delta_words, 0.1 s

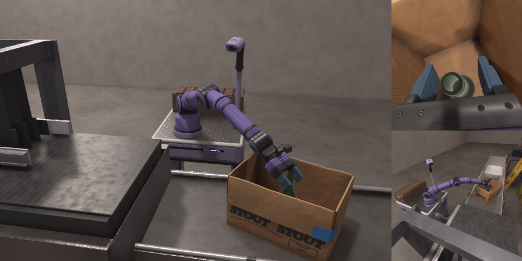R 356 670 1035, 55 54 -64, -76 0 -65, 64. Camera 654, 0 41 91, 100 1 0

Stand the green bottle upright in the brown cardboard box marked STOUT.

R up 5 away 1 tipaway 0 open 6
